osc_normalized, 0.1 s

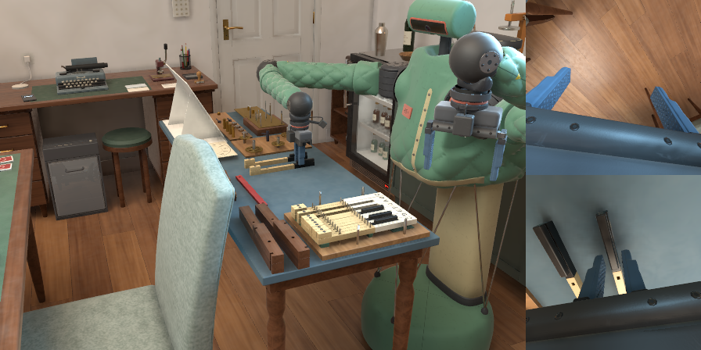R 532 -137 849, 0 0 -100, 0 100 0, 23. L 597 752 1165, 0 0 -100, -64 77 0, 110. Camera 1269 1499 1557, -31 -86 -39, -94 35 -2

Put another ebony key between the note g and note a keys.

[0.000, 0.000, 0.000, 0.000, 0.000, 0.000, 0.99, 0.000, 0.000, 0.000, 0.000, 0.000, 0.000, -1.00]
